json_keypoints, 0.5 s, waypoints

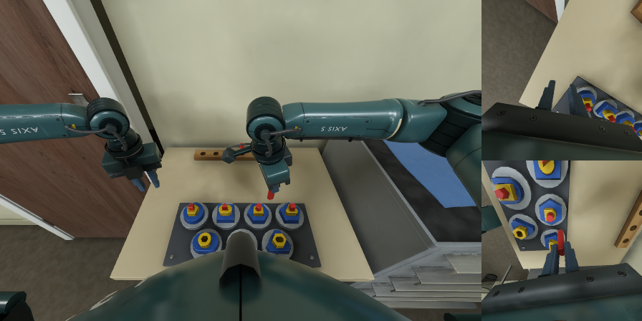R 387 -84 138, 5 -21 -98, 98 22 1, 12. L 404 249 119, 0 0 -100, 31 -95 0, 26. Base. Head 0 46. Camera 110 0 515, 70 0 -72, 0 -100 0
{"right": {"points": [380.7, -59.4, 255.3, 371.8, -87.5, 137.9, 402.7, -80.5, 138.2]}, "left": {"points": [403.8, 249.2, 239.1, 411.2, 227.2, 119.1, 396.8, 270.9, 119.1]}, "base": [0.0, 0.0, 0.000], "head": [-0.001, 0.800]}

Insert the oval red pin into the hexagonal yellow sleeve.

{"right": {"points": [283.6, -70.6, 241.6, 273.3, -96.3, 124.4, 293.3, -96.3, 124.3]}, "left": {"points": [403.7, 249.2, 239.2, 411.1, 227.3, 119.3, 396.7, 271.0, 119.2]}, "base": [-0.2, -0.1, 0.000]}
